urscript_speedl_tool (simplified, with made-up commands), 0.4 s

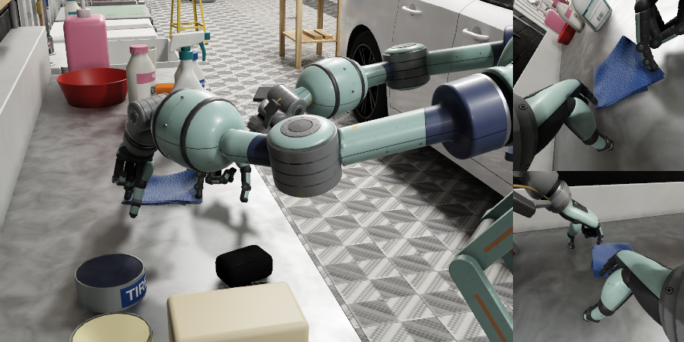R -72 502 1133, -13 83 -54, -95 5 30, 53, tips 15 0 124, 15 93 125, 7 44 74, -10 40 66. L -240 501 1097, -24 96 -14, 31 -7 -95, 53, tips 15 0 124, 15 -93 125, 6 -44 74, -10 -40 66. Camera 1419, 0 37 93, 100 1 0

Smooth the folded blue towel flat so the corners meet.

right: speedl(in_tool([-0.007, -0.031, -0.009, -0.01, 0.00, 0.01]), a=5)
right: rq_move(117)
right: set_thumb([0.000, 0.000, 0.000])
right: set_index([0.000, 0.000, 0.000])
right: set_middle([0.000, 0.000, 0.000])
right: set_ring([0.000, 0.000, 0.000])
left: speedl(in_tool([0.029, 0.009, -0.012, 0.00, 0.00, 0.00]), a=5)
left: rq_move(114)
left: set_thumb([0.000, 0.000, 0.000])
left: set_index([0.000, 0.000, 0.000])
left: set_middle([0.000, 0.000, 0.000])
left: set_ring([0.000, 0.000, 0.000])
